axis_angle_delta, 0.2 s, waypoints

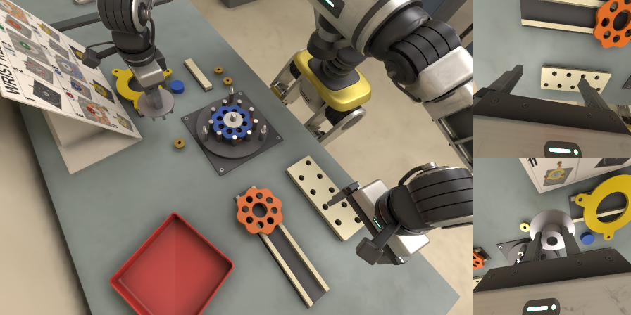R 520 -35 116, 0 0 -100, 12 -99 0, 38. L 270 434 115, 0 0 -100, 0 -100 0, 110. Base. Camera 547 384 566, -27 -37 -89, -89 45 8

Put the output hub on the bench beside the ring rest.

right position: 0.2 -0.1 -3.9; rotation: -0.14 -0.97 0.18 0.3; gripper: 2.8
left position: 0.0 0.0 0.0
base: 0.0 0.0 0.0
